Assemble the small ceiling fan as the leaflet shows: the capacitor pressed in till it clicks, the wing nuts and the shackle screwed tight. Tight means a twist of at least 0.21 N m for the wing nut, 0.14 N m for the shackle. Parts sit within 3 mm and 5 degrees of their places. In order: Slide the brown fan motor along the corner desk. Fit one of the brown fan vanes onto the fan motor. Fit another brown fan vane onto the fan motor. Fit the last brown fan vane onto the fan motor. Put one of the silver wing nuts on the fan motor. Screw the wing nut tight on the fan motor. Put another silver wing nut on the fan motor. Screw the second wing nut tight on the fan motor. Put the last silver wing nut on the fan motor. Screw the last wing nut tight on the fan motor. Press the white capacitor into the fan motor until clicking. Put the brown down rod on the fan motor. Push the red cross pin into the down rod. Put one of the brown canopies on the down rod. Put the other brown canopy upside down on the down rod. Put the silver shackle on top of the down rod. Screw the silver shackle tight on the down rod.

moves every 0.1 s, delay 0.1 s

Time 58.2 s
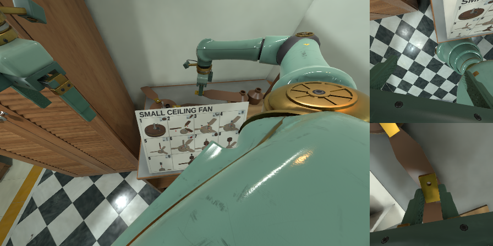C554 R512614383500600500520500598025e570543347 L435550293500600500596500471110e398504231 E454554

R452500506500522500500
R455499505500526500500
R457499504501528500500
R458500504501529501500
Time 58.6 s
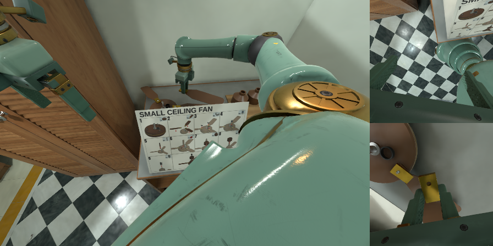C554 R492614385501600499552500586025e552545352 L435550293500600500596500471110e399504231 E454554

R459500505501529501500
R461500505500530500500
R463500504500530500500
R467500501501529500500
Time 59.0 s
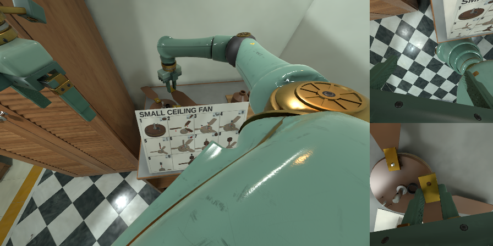C554 R474614387500600499583500555025e534546353 L435550293500600500596500471110e399504231 E454554

R474500496501529500500
R481500492500530500500
R487500489500530501500e489494500
R490500487500530501500
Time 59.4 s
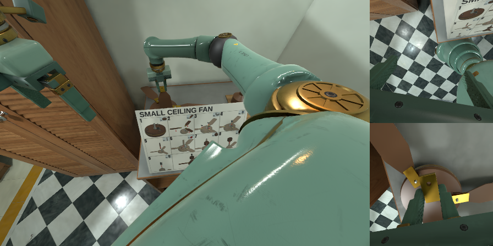C554 R463614386500600500599500514025e526545352 L435550293500600500596500471110e399504231 E454554

R493500483500528500500
R494500479500525500500
R494501469499520500500
R495502460499516500500
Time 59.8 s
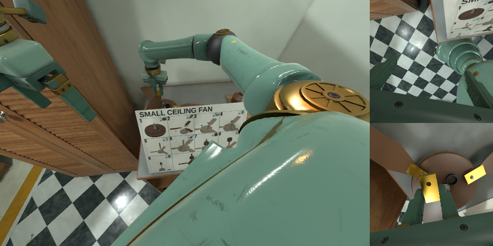C554 R460615378500600501597500474025e526543352 L435550293500600500596500471110e399504231 E454554

R495504452499511500500
R495506450499507500500
R495513458499504500500
R496519469499503500500
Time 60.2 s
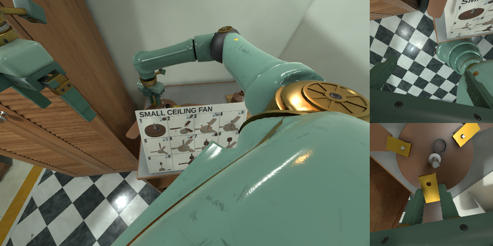C554 R458618359500600501592500460025e527543352 L435550293500600500596500471110e398504231 E454554

R499523483
R501521493
R501513498
hold
